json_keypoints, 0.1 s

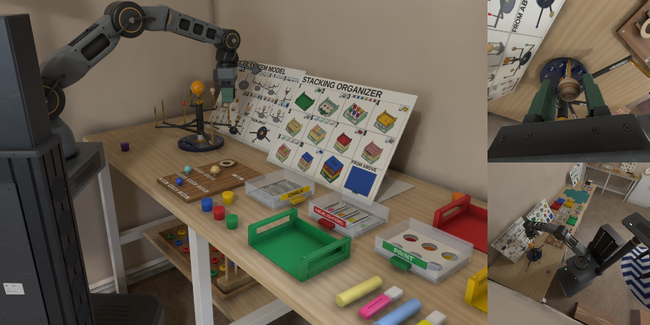R 411 -470 946, 0 0 -100, -100 4 0, 41. Base. Camera -1048 -607 1285, 93 6 -37, 5 -100 -2
{"arm": {"points": [411.1, -469.6, 1066.0, 441.9, -471.0, 946.0, 381.1, -468.3, 945.9]}, "base": [0.0, 0.0, 0.000]}

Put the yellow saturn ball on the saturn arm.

{"arm": {"points": [410.0, -469.5, 1079.8, 440.9, -470.8, 960.0, 380.1, -468.1, 959.7]}}
